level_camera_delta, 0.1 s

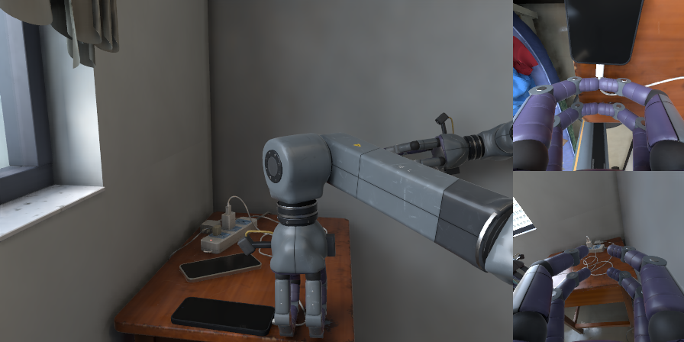R 324 206 1056, -98 18 9, 13 27 95, 29, tips 22 -25 176, 22 24 176, -22 24 176, -22 -24 176. L 74 388 619, 7 100 -2, 22 0 98, 0, tips 22 8 157, 22 -7 157, -22 -7 157, -22 6 156. Camera 1132, 0 21 98, 100 0 0

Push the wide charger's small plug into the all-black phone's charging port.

R500500500500500500501t500500500i500500500m500500500r500500500 L519500495500500500500t500488491i500518488m500518488r500482489
